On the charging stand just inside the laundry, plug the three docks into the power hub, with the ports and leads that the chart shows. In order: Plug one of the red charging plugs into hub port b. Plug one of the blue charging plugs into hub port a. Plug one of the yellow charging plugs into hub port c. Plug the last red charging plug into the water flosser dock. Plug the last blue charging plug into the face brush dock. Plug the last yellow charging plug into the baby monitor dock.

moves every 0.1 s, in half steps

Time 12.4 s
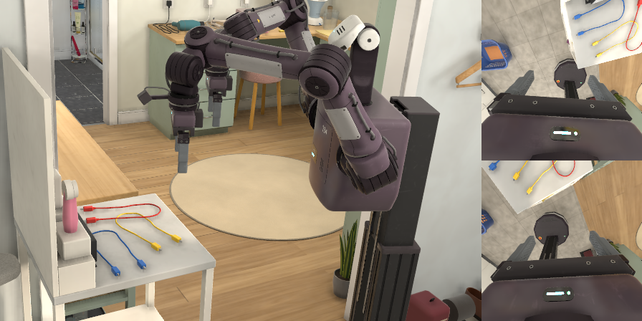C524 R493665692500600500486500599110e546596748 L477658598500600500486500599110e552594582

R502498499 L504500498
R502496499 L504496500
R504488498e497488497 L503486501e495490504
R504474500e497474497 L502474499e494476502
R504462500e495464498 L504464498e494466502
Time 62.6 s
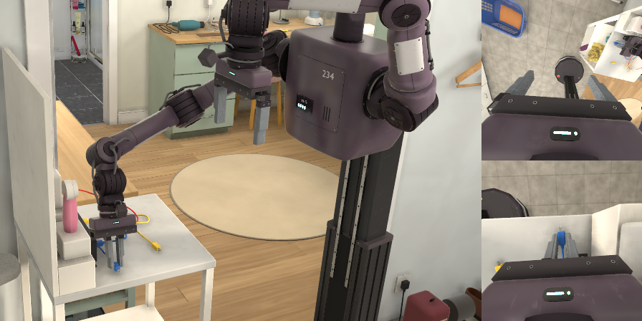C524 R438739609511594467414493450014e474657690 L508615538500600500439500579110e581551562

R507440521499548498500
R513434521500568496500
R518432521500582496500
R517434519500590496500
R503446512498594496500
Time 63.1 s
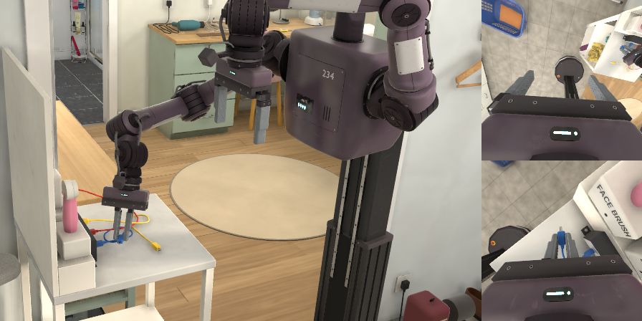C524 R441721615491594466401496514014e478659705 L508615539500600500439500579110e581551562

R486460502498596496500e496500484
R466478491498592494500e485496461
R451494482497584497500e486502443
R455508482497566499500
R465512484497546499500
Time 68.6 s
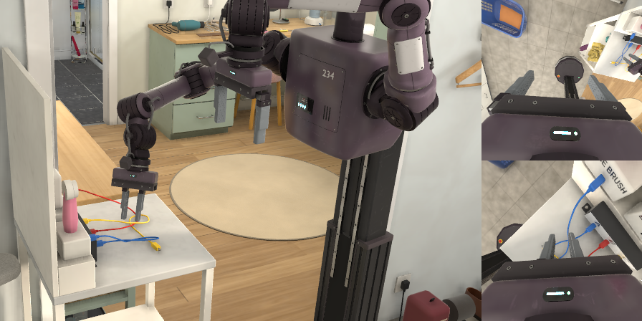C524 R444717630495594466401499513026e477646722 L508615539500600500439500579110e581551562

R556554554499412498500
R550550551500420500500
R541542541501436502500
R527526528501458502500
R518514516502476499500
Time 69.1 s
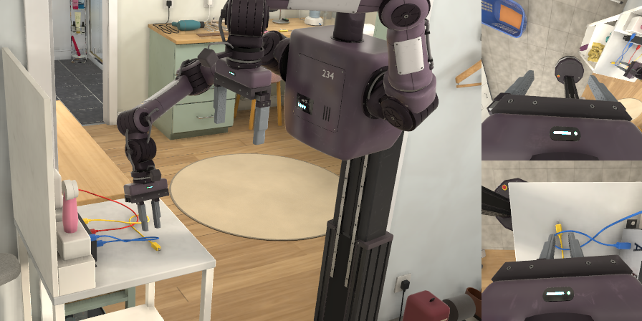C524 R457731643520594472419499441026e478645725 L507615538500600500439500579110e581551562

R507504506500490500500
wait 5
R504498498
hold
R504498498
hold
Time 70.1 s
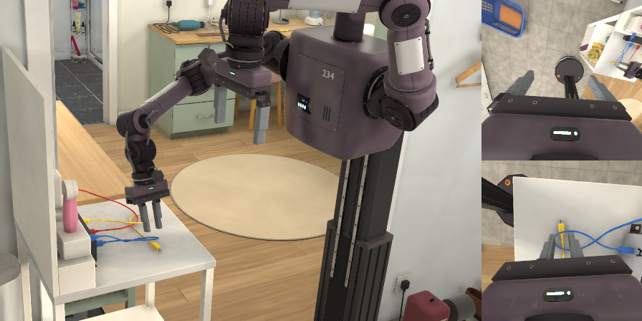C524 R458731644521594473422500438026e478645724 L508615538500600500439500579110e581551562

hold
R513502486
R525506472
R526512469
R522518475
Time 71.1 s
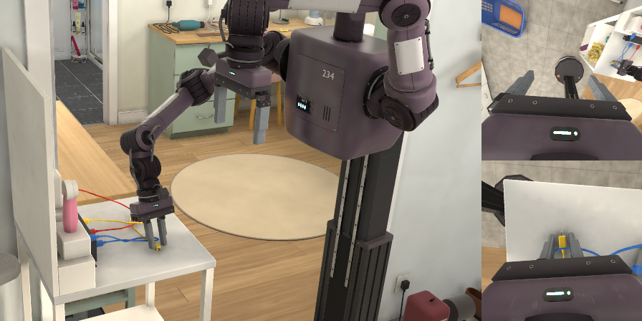C524 R462742639521594473422500438026e479651720 L508615538500600500439500579110e581551562

R491510510500500500500
R496504506
R501500502
hold
R503498501500500500474
hold
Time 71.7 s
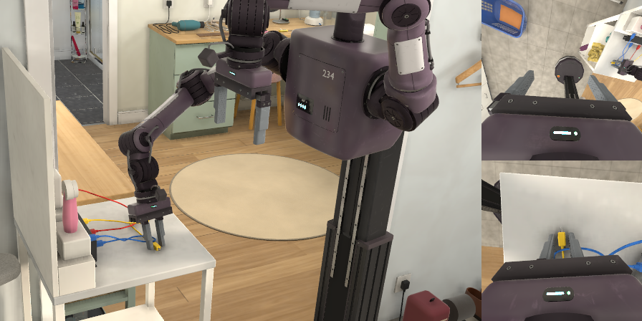C524 R461743640522594473422500438026e479651720 L508615538500600500439500579110e581551562

hold
hold
hold
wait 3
R509496505
R517492508
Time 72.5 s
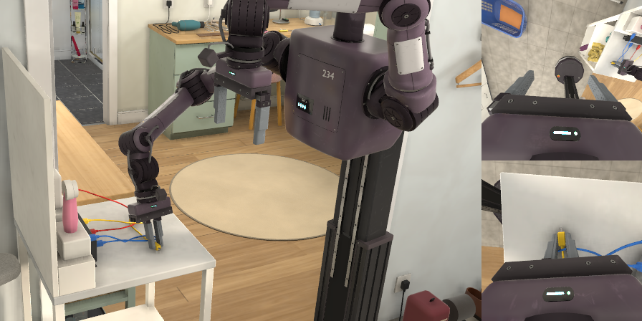C524 R461743640522594473422500438014e479651720 L507615538500600500439500579110e581551562

R527486517
R536480524
R538472527500508500500
R532462530500516500500
R513450531500532500500
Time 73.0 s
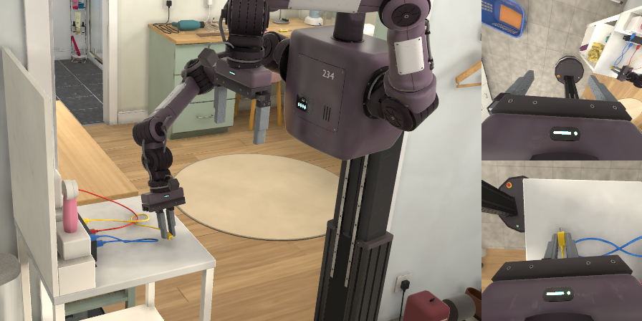C524 R468738646520594472419500441014e482644730 L508615538500600500439500579110e581551562

R493440529500548500500
R466438523500562500500
R444440515500572500500
R421448508499574498500
R404458500500574500500
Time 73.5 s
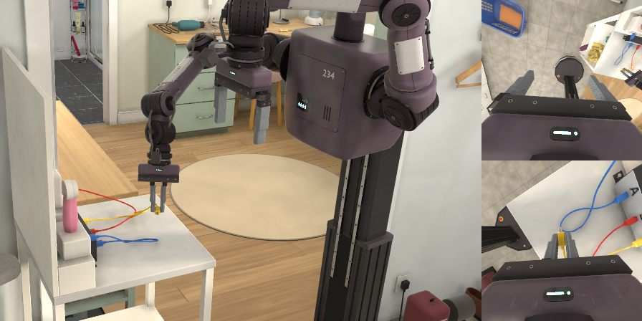C524 R457721653500594466400500499014e484628740 L508615538500600500439500579110e580551562

R396468490500576500500
R393476485498576501500
R393484478499576503500
R397492472501574502500e471564432
R406502468501568502500
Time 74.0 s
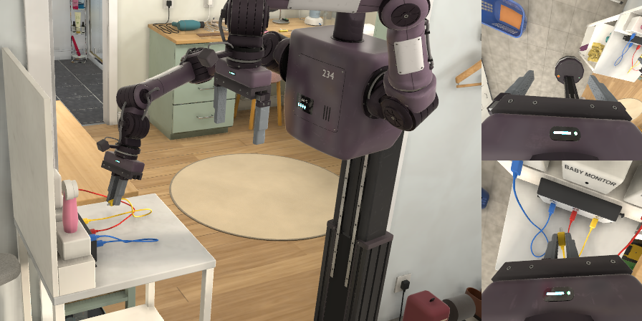C524 R426715648477594474425501566014e480640730 L507615539500600500439500579110e581551562

R419508467501558502500
R440514471501540502500
R459514480501524502500
R478512490501512502500
R491508495
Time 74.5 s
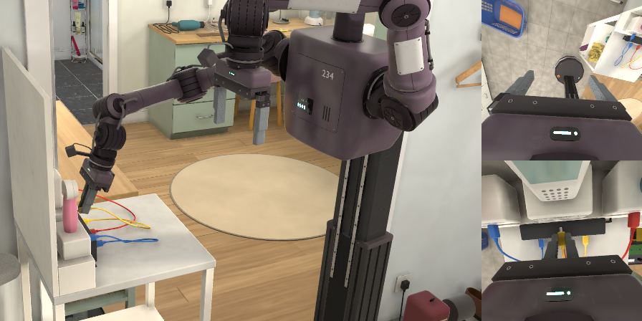C524 R410719641469594483452500588014e475649715 L507615538500600500439500579110e581551562

hold
hold
hold
R502498499
R499498498
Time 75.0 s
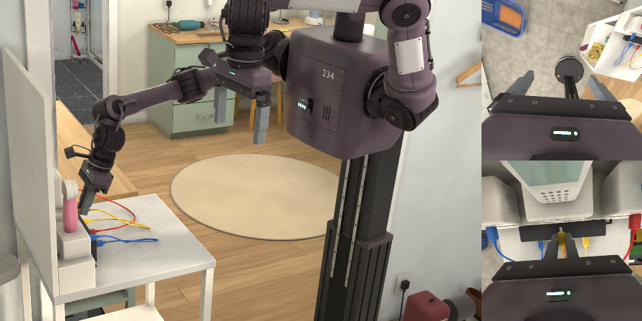C524 R410720641469594483452500587014e475649714 L508615538500600500439500579110e581551562

R496498495501500497500
R496498495
R495498493500500500500
R495498493
R496496495
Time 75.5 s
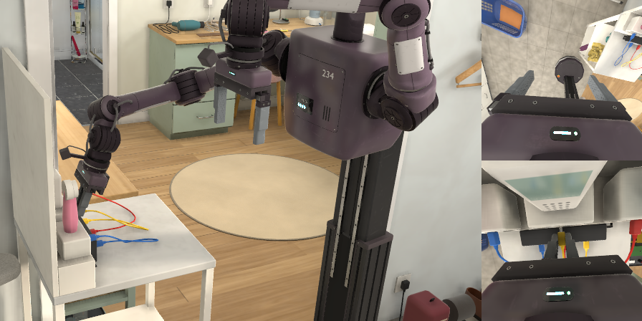C524 R408720639470594483452500588014e474649711 L507615538500600500439500579110e581551562

R495496498
R495498493
R492498492
R492498492
R490498491
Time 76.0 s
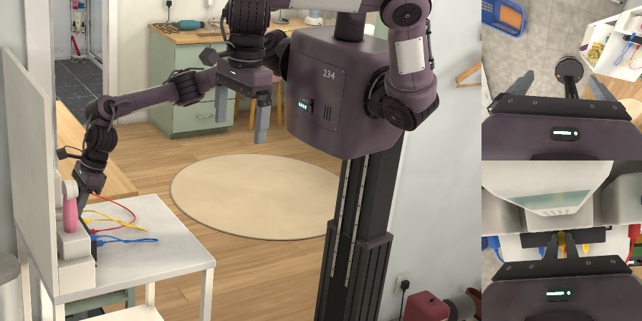C524 R406720639471594484452500587014e473649709 L508615539500600500439500579110e581551562

R487498490
R485498489
R485498489
R502498499500500500500
R502498499499500503500
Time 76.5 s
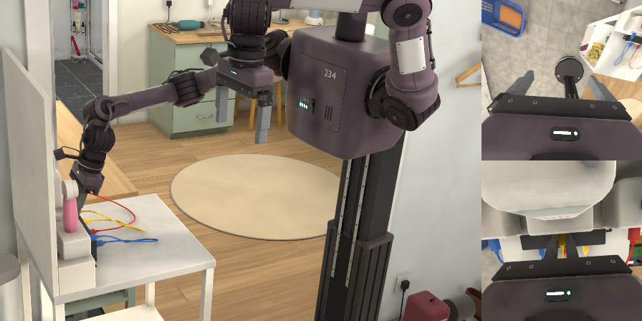C524 R405720638471594484452500587014e472649707 L508615539500600500439500579110e580551562

R501498497499500503500
hold
hold
hold
R504498498498500501500
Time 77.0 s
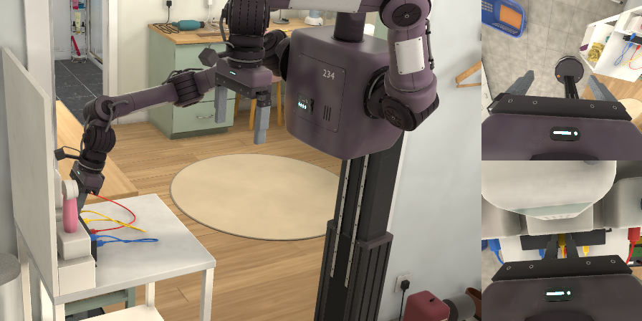C524 R405720638470594484452499587014e473649708 L508615538500600500439500579110e581551562

R506498499
hold
hold
hold
R506498499500500500514
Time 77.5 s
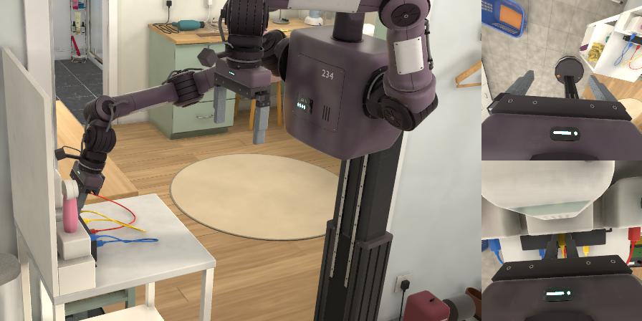C524 R405720638470594484452500588014e473649709 L507615538500600500439500579110e581551562

hold
hold
hold
hold
hold
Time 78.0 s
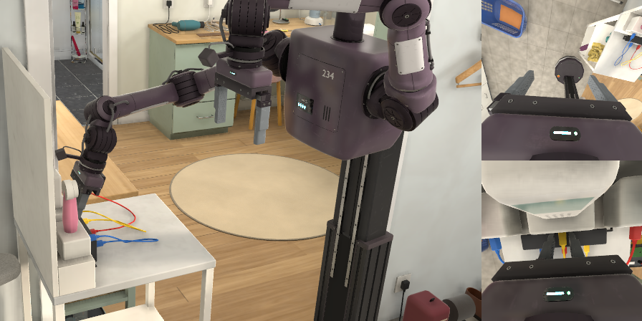C524 R405720638470594484452500588028e473650709 L508615538500600500439500579110e581551562

R505494502
R506486504
R511472506
R521458508
R538454518500500500540
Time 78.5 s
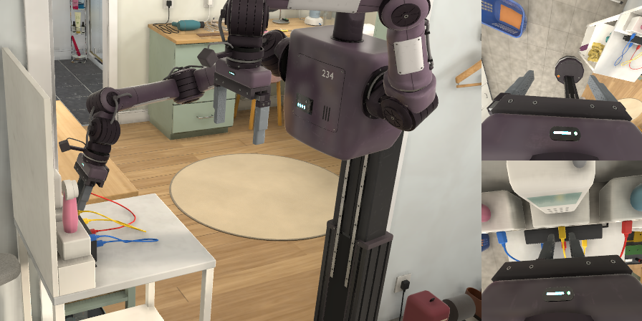C524 R409713640470594484452500588028e473648711 L507615538500600500439500579110e581551562

R556456530500500500540
R576464541500500500540
R595474551500500500540
R602482555500500500540
R596484552500500500540
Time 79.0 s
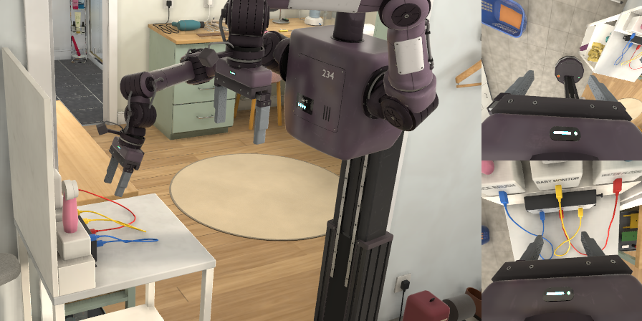C524 R431706653469594484452499588083e480639731 L508615539500600500439500579110e581551562

R579488542500500500534
R555492527499500498500
R531496513
R513498505
hold
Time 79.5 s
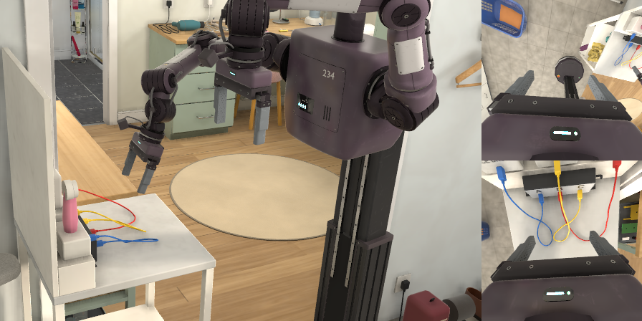C524 R441704658470594483452500588110e484627740 L508615538500600500439500579110e580551562

R503498501
hold
hold
hold
hold
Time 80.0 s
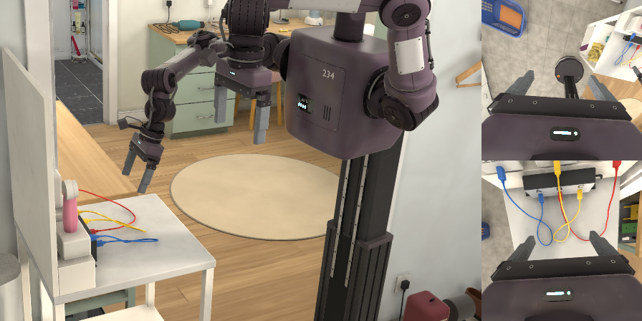C524 R441704658470594483452500588110e484627740 L508615538500600500439500579110e581551562

hold
hold
hold
hold
hold
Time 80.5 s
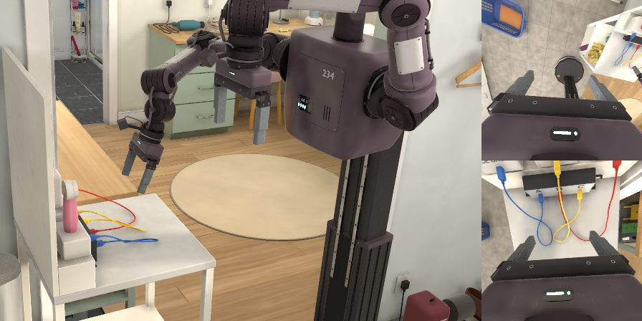C524 R441704658470594483452500588110e484627740 L508615538500600500439500579110e581551562

done
